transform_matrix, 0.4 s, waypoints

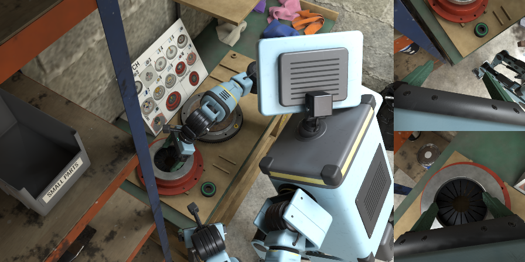R 546 208 88, 34 42 -84, 77 -64 0, 99. L 289 399 154, 33 -35 -88, -72 -70 0, 110. Base. Camera 89 724 1237, 31 -48 -82, -84 -55 0
right matrix: 0.535 0.772 0.344 0.546 0.649 -0.636 0.418 0.208 0.541 -0.001 -0.841 0.088; gripper: 0.099
left matrix: 0.612 -0.719 0.330 0.289 -0.630 -0.695 -0.346 0.399 0.479 0.004 -0.878 0.154; gripper: 0.110
base: 0.000 0.000 0.000

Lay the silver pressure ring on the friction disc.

right matrix: 0.546 0.756 0.361 0.545 0.632 -0.654 0.416 0.203 0.550 0.001 -0.835 0.100; gripper: 0.110
left matrix: 0.611 -0.719 0.331 0.289 -0.630 -0.695 -0.346 0.398 0.479 0.003 -0.878 0.154
